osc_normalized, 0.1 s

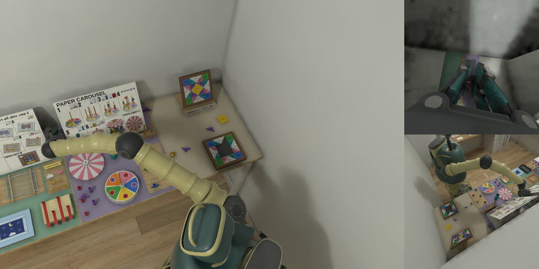R 1062 -189 840, 50 -57 -65, -75 -66 0, 10. Base. Camera 63 311 2452, 18 -49 -85, -87 -49 10

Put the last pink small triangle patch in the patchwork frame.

[-0.019, 0.022, 0.030, 0.000, 0.000, 0.000, 1.00, 0.000, 0.000, 0.000]
